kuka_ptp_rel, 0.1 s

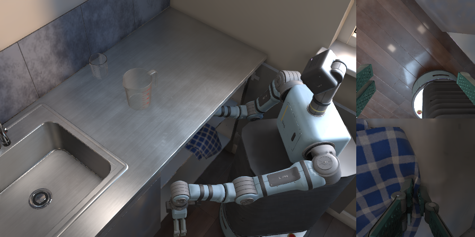R joints 9 15 95 -8 -81 -45, 435 -378 579, 37 -38 -85, 61 -59 53, 8. L joints 64 0 42 0 -106 0, 553 213 722, 0 0 -100, 0 -100 0, 120. Torso joints 151. Camera 675 782 2090, -11 -61 -78, -99 13 4

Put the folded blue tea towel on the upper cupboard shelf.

R: PTP_REL {A1 2.83, A2 1.37, A3 -5.26, A4 2.01, A5 2.41, A6 -0.68}
R: GRIP(6.9)
L: PTP_REL {A1 0.03, A2 0.00, A3 -0.07, A4 0.00, A5 0.03, A6 0.00}
